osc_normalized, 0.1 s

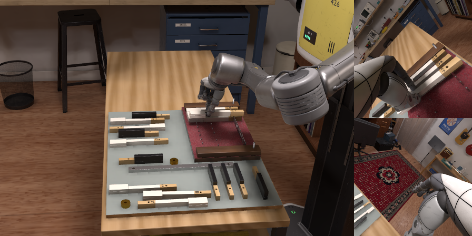R 595 -318 503, 0 0 -100, 100 0 0, 104, tips 9 -10 133, 25 112 135, 7 113 135, -11 113 131. L 442 -99 77, 16 -6 -99, 24 97 -2, 0, tips 17 -40 134, 17 -63 135, 7 -49 68, -11 -47 60. Camera 1038 1061 810, -33 -79 -51, -93 37 3

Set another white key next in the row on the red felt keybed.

[0.000, 0.000, 0.000, 0.000, 0.000, 0.000, -1.00, 0.000, 0.000, 0.000, 0.000, 0.000, 0.000, 0.000, 0.000, 0.000, 0.000, 0.000, 0.000, 0.002, 0.001, -0.016, -0.006, 0.019, -0.002, 1.00, 0.000, 0.000, 0.000, 0.000, 0.000, 0.000, 0.000, 0.000, 0.000, 0.000, 0.000, 0.000]
